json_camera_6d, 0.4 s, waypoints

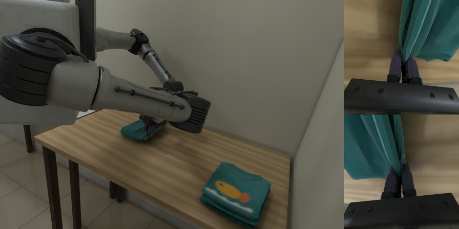R -104 72 1002, -26 86 45, 85 42 -32, 7. L -39 29 1121, -26 85 45, -85 -42 31, 7. Base. Camera 533, 12 -91 -40
{"right": {"position": [-0.104, 0.072, 1.002], "rotation": [0.459, -0.301, 0.836, 0.850, 0.421, -0.316], "gripper": 0.007}, "left": {"position": [-0.039, 0.029, 1.121], "rotation": [-0.459, 0.305, -0.834, -0.851, -0.422, 0.313], "gripper": 0.007}, "base": [0.000, 0.000, 0.000]}

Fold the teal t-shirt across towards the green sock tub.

{"right": {"position": [-0.107, 0.046, 0.994], "rotation": [0.459, -0.295, 0.838, 0.859, 0.387, -0.335], "gripper": 0.006}, "left": {"position": [-0.041, 0.002, 1.112], "rotation": [-0.460, 0.306, -0.834, -0.860, -0.388, 0.332], "gripper": 0.007}, "base": [0.000, 0.000, 0.000]}
